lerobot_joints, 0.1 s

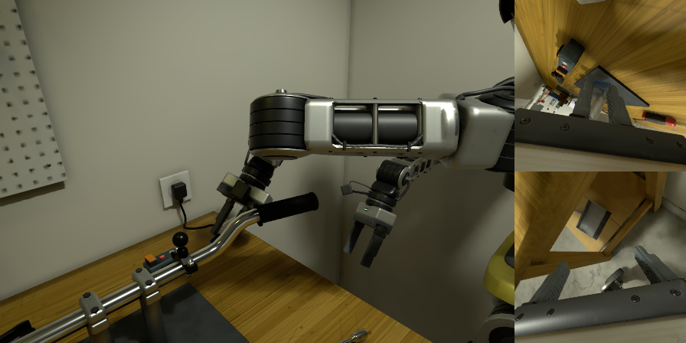R joints 51 8 -89 102 -132 58 -137, 293 165 880, 3 58 -82, 78 -53 -34, 100. L joints 98 50 -122 95 61 -99 -16, 457 428 987, -1 73 -68, -90 -30 -31, 23. Torso joints 481. Camera -69 749 1370, 72 -59 -37, -65 -76 -6
{"right_j1.pos": 51.4, "right_j2.pos": 8.0, "right_j3.pos": -89.4, "right_j4.pos": 101.6, "right_j5.pos": -132.2, "right_j6.pos": 57.7, "right_j7.pos": -137.2, "right_grip.pos": 91, "left_j1.pos": 98.1, "left_j2.pos": 49.7, "left_j3.pos": -121.6, "left_j4.pos": 94.8, "left_j5.pos": 61.0, "left_j6.pos": -99.2, "left_j7.pos": -16.1, "left_grip.pos": 21, "t1.pos": 480.9}

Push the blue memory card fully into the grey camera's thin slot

{"right_j1.pos": 51.4, "right_j2.pos": 8.0, "right_j3.pos": -89.4, "right_j4.pos": 101.6, "right_j5.pos": -132.2, "right_j6.pos": 57.7, "right_j7.pos": -137.2, "right_grip.pos": 91, "left_j1.pos": 97.2, "left_j2.pos": 50.6, "left_j3.pos": -118.0, "left_j4.pos": 92.0, "left_j5.pos": 60.8, "left_j6.pos": -99.6, "left_j7.pos": -2.6, "left_grip.pos": 12, "t1.pos": 480.9}
